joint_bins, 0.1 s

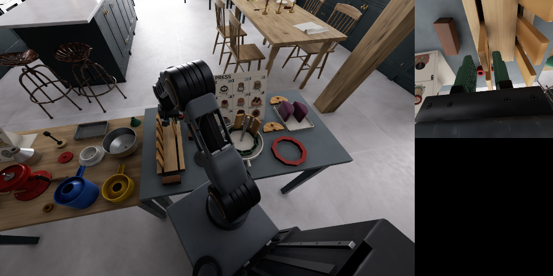R joints 1 37 95 0 48 21, 552 -12 910, 0 0 -100, 38 92 0, 28. Torso joints 505. Base. Camera 0 127 1522, 48 -31 -82, -55 -84 0

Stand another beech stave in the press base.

128 129 128 128 127 128 77 128 128 128 128
